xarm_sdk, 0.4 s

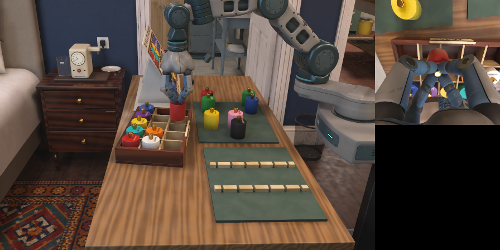R 654 -26 144, -2 -1 -100, 78 62 -3, 9, tips 0 -14 155, 14 0 154, 0 14 154, -13 0 154. Base. Camera 684 1111 585, -5 -90 -43, -100 4 2
arm.set_servo_cartesian([654.0, -25.8, 143.6, -178.4, -0.3, 128.5])
arm.set_gripper_position(46)
arm.move_thumb(0.0, -13.7, 154.9)
arm.move_index(14.2, 0.0, 153.8)
arm.move_middle(0.0, 14.0, 154.0)
arm.move_ring(-13.4, 0.0, 154.1)
base.move(0.0, 0.0, 0.0)

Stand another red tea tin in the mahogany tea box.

arm.set_servo_cartesian([704.2, 3.1, 139.4, -178.4, -0.3, 127.5])
arm.set_gripper_position(0)
arm.move_thumb(0.0, -7.8, 152.0)
arm.move_index(4.5, 0.0, 148.7)
arm.move_middle(0.0, 4.2, 148.1)
arm.move_ring(-3.5, 0.0, 148.4)
